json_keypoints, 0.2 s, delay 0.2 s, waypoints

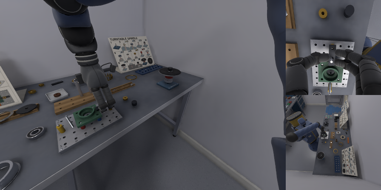R 458 141 53, 1 -3 -100, -80 -60 1, 12, tips 0 -22 159, 15 13 161, -15 13 161. Base. Head -3 34. Camera 142 -6 316, 83 -4 -56, -5 -100 0
{"arm": {"points": [456.2, 144.9, 172.7, 470.7, 150.9, 52.6, 444.9, 131.4, 52.9], "thumb": [0.0, -21.6, 159.0], "index": [15.2, 13.2, 160.7], "middle": [-15.2, 13.3, 160.7]}, "base": [0.0, 0.0, 0.000], "head": [-0.053, 0.594]}

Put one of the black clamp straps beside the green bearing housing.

{"arm": {"points": [455.9, 144.7, 172.6, 471.7, 151.1, 52.5, 443.8, 130.5, 52.8], "thumb": [0.0, -23.6, 159.1], "index": [15.2, 15.2, 160.7], "middle": [-15.2, 15.3, 160.7]}, "base": [-0.1, 0.4, -0.001]}
